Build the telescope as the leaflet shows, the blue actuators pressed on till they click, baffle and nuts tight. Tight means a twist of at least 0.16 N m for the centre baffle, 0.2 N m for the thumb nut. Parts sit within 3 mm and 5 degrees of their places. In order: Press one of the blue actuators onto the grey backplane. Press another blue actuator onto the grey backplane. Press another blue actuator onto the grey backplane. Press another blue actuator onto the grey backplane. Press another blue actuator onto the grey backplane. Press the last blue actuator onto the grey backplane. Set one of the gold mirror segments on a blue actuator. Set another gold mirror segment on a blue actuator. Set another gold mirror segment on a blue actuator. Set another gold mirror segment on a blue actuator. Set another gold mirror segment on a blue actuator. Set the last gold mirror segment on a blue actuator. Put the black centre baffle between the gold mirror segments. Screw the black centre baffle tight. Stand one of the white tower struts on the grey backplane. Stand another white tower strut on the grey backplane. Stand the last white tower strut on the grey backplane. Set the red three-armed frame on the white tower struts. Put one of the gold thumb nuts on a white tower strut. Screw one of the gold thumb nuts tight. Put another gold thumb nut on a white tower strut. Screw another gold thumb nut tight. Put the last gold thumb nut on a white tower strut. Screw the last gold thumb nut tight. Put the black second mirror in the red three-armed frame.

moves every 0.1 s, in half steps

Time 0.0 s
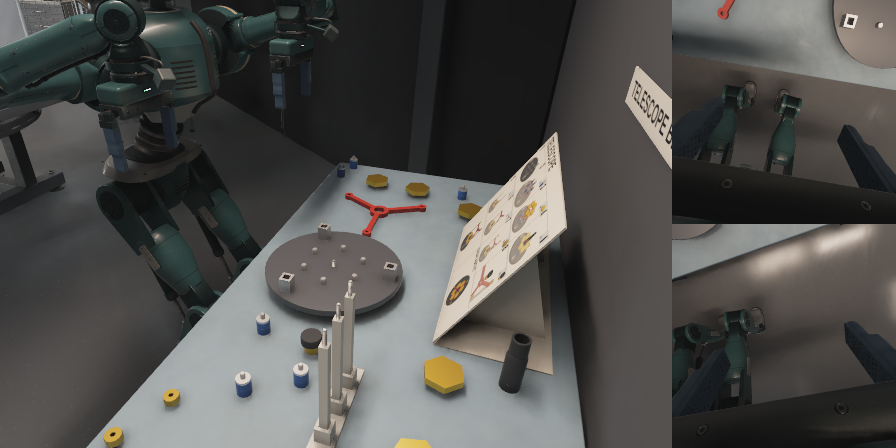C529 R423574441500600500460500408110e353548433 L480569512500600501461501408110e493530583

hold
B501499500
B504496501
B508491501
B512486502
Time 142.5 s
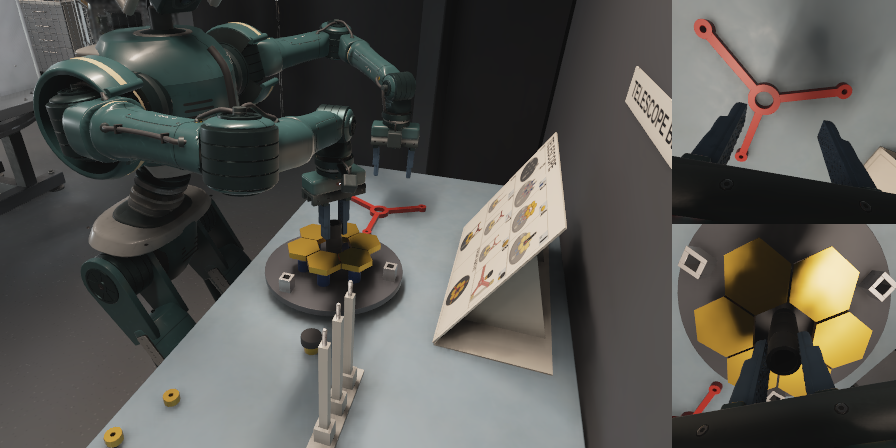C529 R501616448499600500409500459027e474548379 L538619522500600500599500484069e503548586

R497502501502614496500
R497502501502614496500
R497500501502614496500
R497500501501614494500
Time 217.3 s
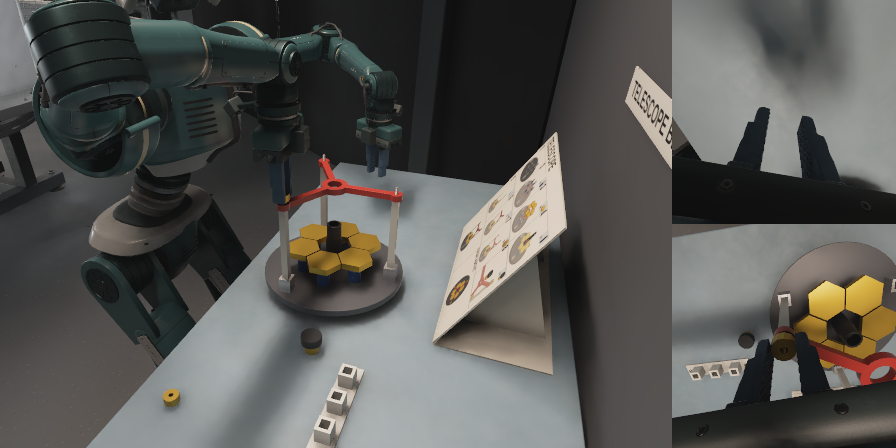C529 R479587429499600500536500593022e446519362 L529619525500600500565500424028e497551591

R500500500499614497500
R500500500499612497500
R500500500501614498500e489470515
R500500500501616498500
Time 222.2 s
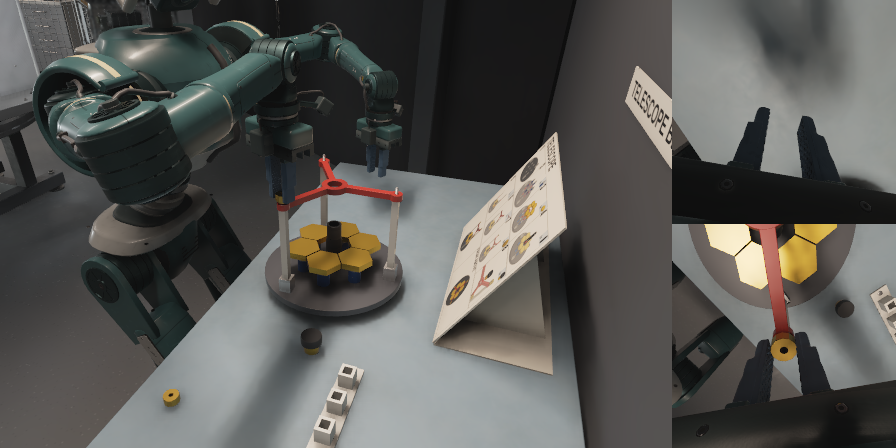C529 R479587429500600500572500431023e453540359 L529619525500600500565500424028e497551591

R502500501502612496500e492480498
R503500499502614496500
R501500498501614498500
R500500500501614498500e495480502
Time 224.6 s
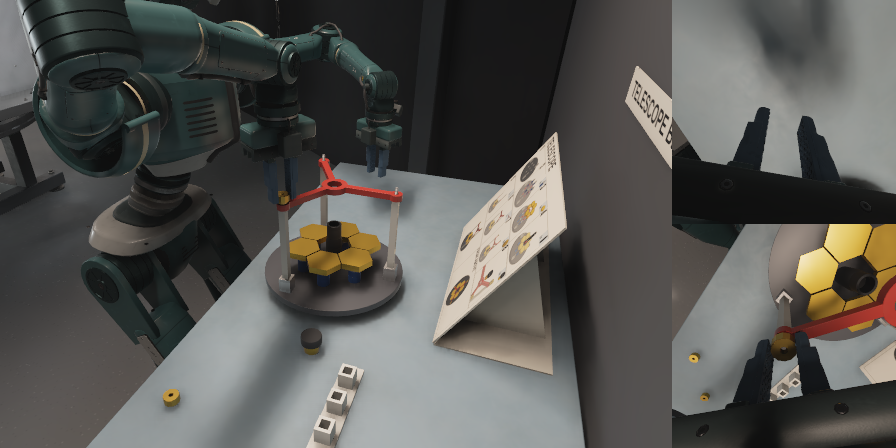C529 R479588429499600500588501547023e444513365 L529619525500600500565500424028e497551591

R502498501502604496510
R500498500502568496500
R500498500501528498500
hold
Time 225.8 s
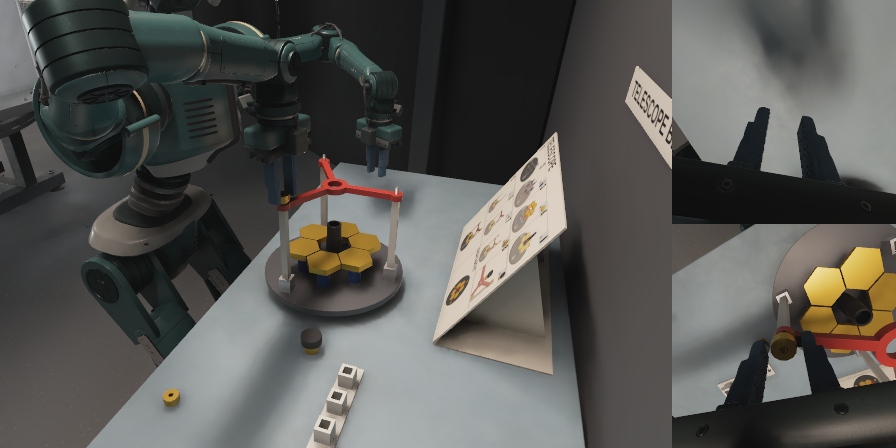C529 R479587429500600500545500589033e446518363 L529619525500600500565500424028e497551591

R500500500499390502500
R500500500499388502500
R500500500499390502500
R500500500499390502500e507518494
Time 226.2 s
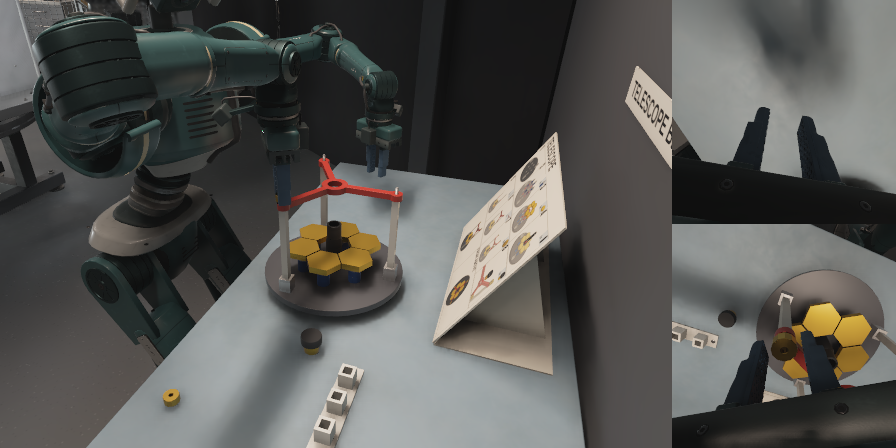C529 R479587429500600500477500597033e447523361 L529619525500600500565500424028e497551591

R500500500499388502500
R500500500497390501500
R500500500500390500500
R500500500499390502500e504516495
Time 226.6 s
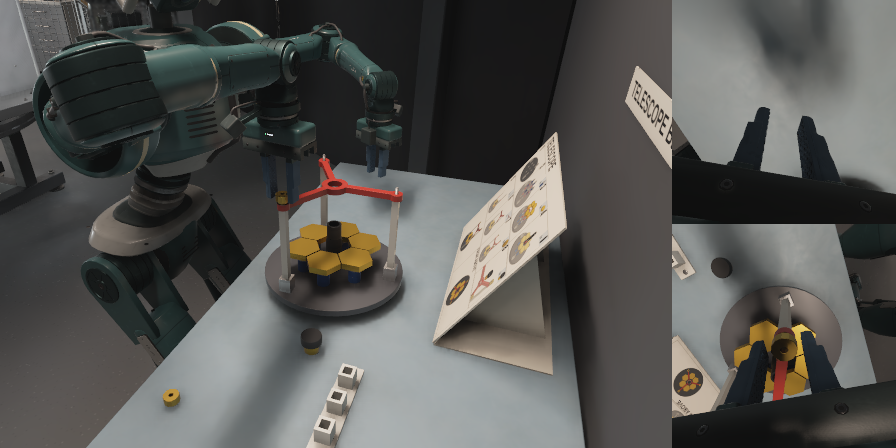C529 R479587429500600499414500551033e449527360 L529619525500600500565500424028e497551591

R500502500499388502500
R500502500497388501500
R500500500499388502500
R500500500499390502500e505516498
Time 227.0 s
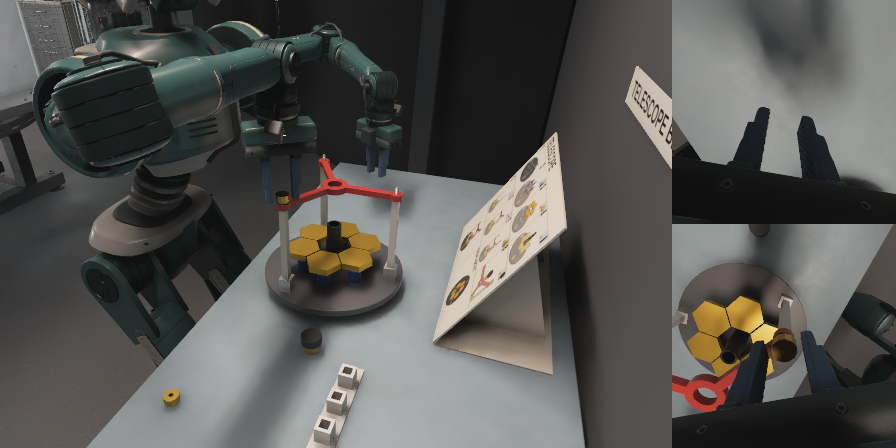C529 R479587429500600500407500463033e450531359 L529619525500600500565500424028e497551591

R500500500499388502500
R500500500499390502500
R500500500499388502500
R500500500497388501500e506514501
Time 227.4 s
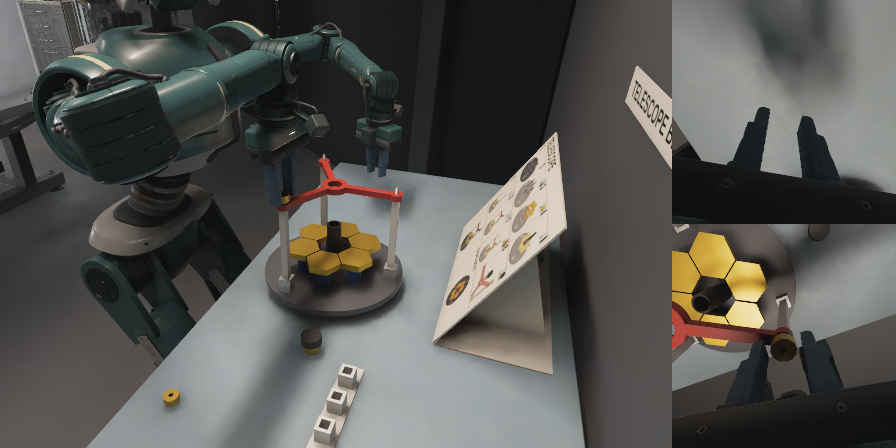C529 R479587429500600500462500407033e451535359 L529619525500600500565500424028e497551591

R500500500497390501500
R500500500499388502500
R500502500499396502500
R500500500499434502500e504506502
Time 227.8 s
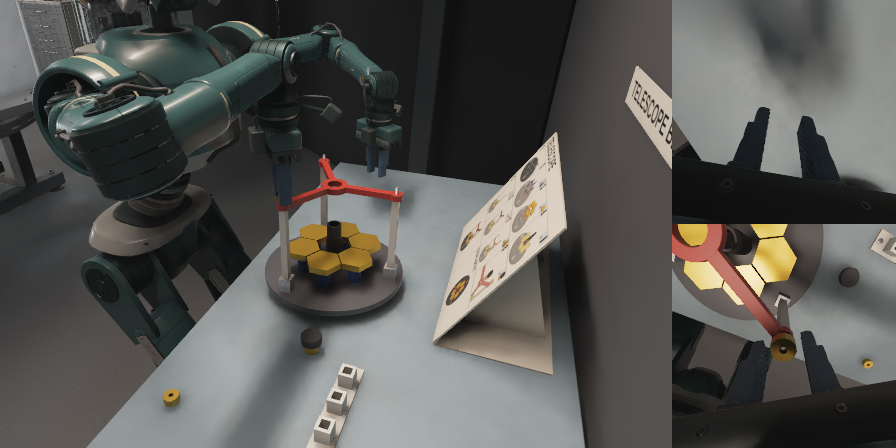C529 R479587429500600500531500405033e452539358 L529619525500600500565500424028e497551591

hold
hold
R500500500500500500467
hold
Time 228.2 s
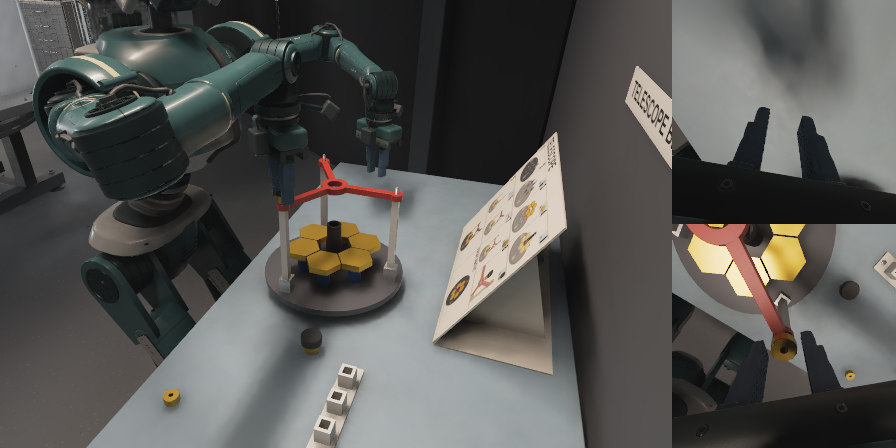C529 R479587429499600500549500413033e453539359 L529619525500600500565500424028e497551591

hold
hold
hold
hold
R500502500501546498500
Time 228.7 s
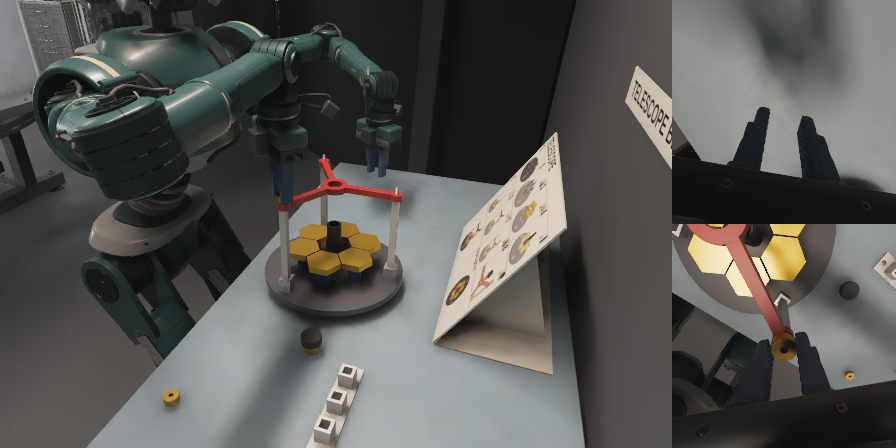C529 R479587429500600500549500413023e453539359 L529619525500600500565500424028e497551591

R500502500501590498500
R500502500501610498500e494480499
R500502500501610498500
R501502498501612498500
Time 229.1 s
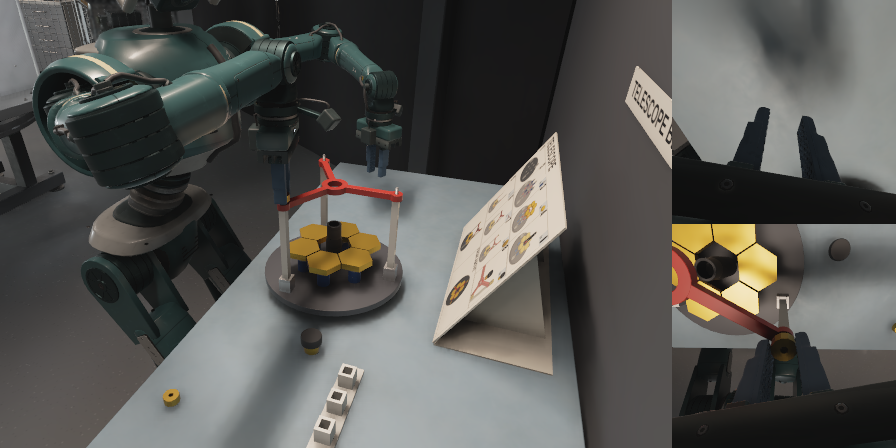C529 R479587429500600500481500402023e452536359 L529619525500600500565500424028e497551591

R501502498501612498500e493482501
R500502500502610496500
R500502500502610496500
R500502500501610498500e495480502
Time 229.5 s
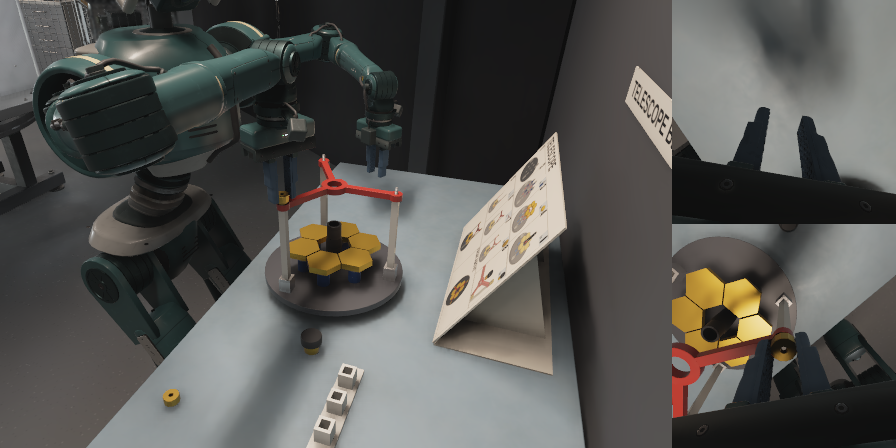C529 R479587429500600500416500446023e450532359 L529619525500600500565500424028e497551591

R503502499501612498500
R502502501502610496500
R503502499502612496500e490480502
R501502498502612496500
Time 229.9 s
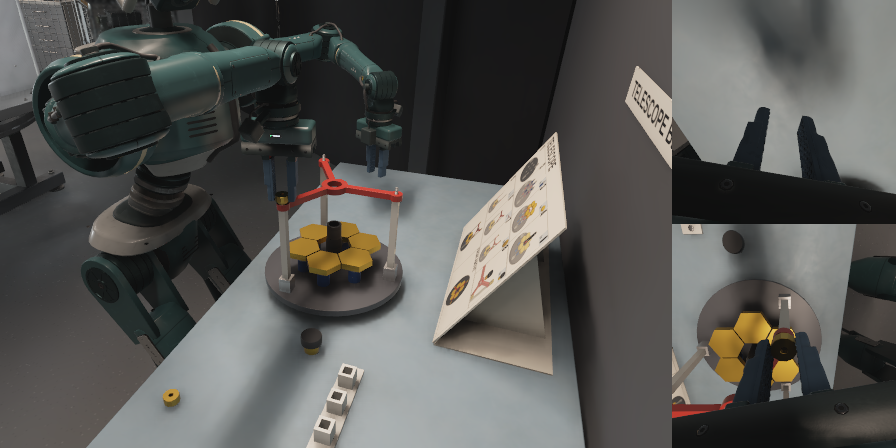C529 R479588429499600500403499523023e449528360 L529619525500600500565500424028e497551591

R501502498502612496500
R500502500499612497500e493476506
R500502500499610497500
R500502500499612497500
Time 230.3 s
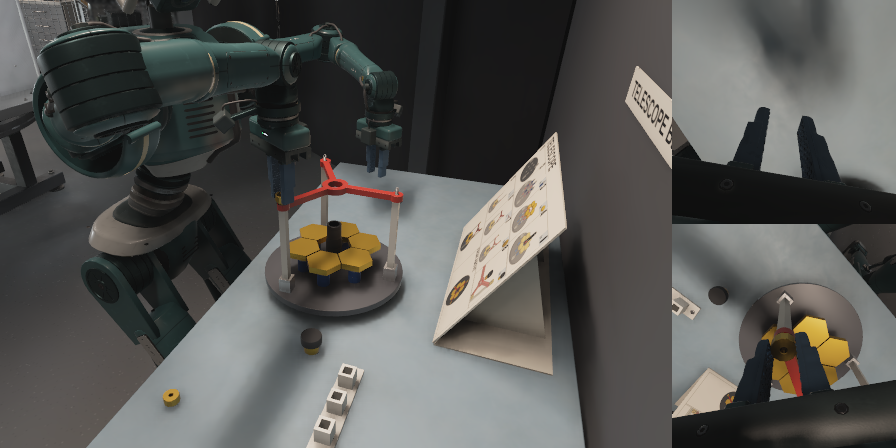C529 R479588429499600500449500586023e448524361 L529619525500600500565500424028e497551591

R501502498501612498500e492476507
R501502498501612498500
R501502498501612498500
R501502498501614498500e492474512
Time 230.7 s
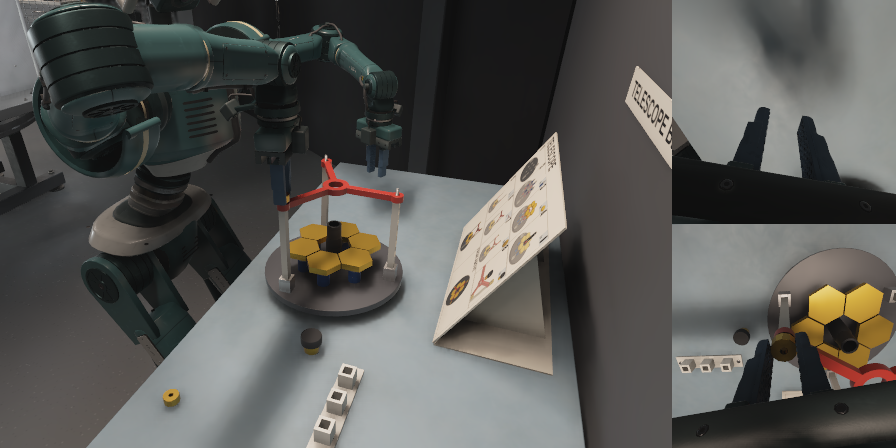C529 R479588429500600500525500597023e446519362 L529619525500600500565500424028e497551591

R500502500501608498500
R500500500500566500500
R500500500500528500500
hold
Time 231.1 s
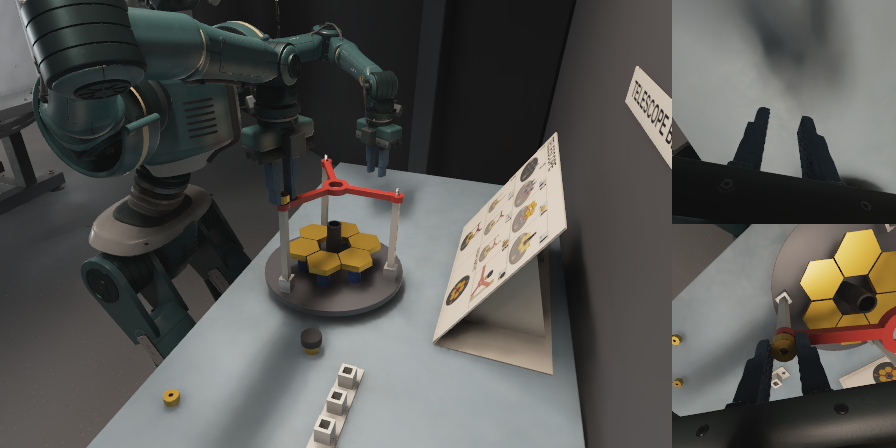C529 R479588429500600500569500573023e445516364 L529619525500600500565500424028e497551591

hold
R500500500500502500513
hold
hold
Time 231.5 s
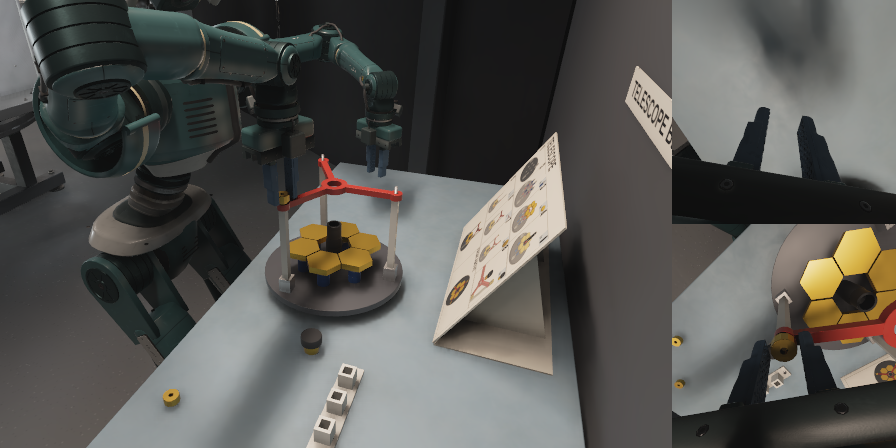C529 R479588429500600500570500572033e445516364 L529619525500600500565500424028e497551591

hold
hold
hold
R498480495500492500500
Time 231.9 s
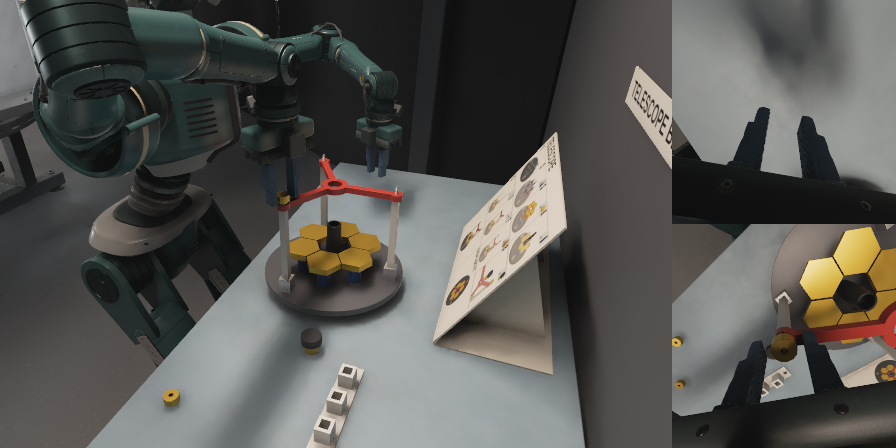C529 R479588429500600500570500571036e445516364 L529619525500600500565500424028e497551591

R494460484500480500508
R485458460500460500500
R478472437499442502500
R473496419499430502500
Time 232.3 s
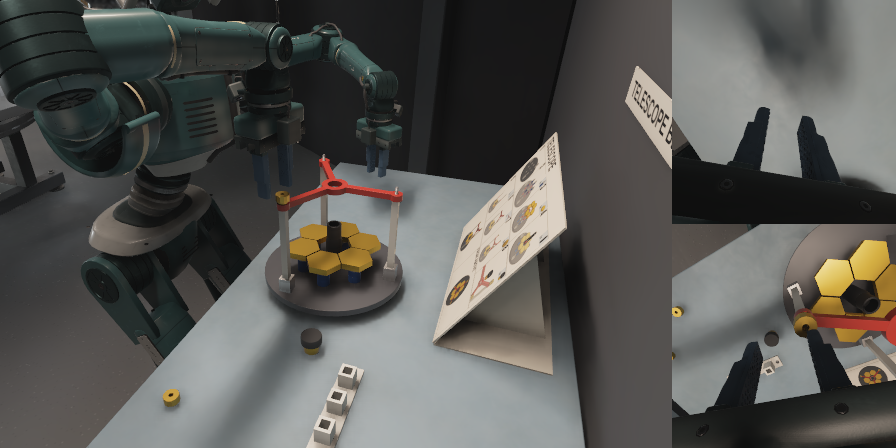C529 R478581423500600500554500584044e436518358 L529619525500600500565500424028e497551591

R470516411499422502500
R470534413499420502500
R470546416497420501500e419564465
R471558420497420501500e420562474
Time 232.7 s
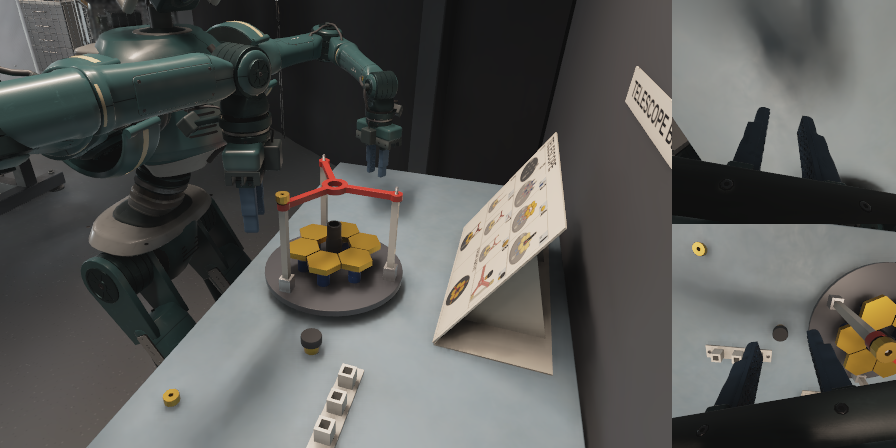C529 R471587403500600500494500600044e419532348 L529619525500600500565500424028e497551591

R469562428497420501500e421562481
R467568434499420502500e423558491
R463572437499418502500
R461572442497420501500
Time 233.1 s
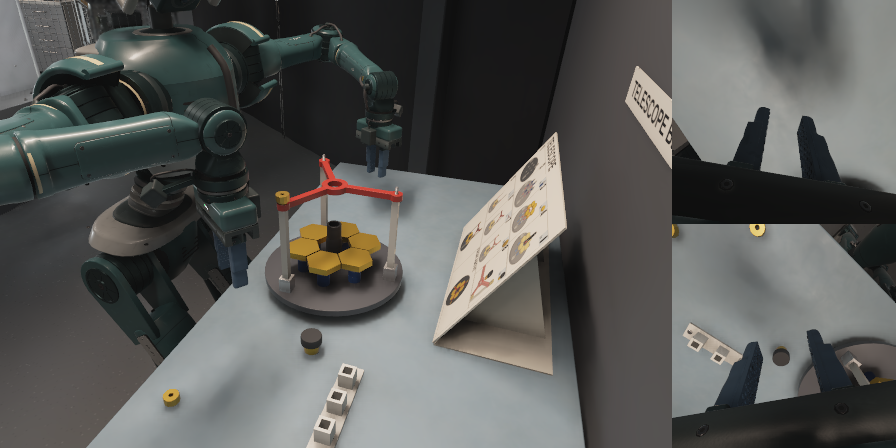C529 R465599390500600501447499585044e402545345 L529619525500600500565500424028e497551591

R454576446497420501500
R452576451499420502500
R448578456499420502500
R443576461500420500500
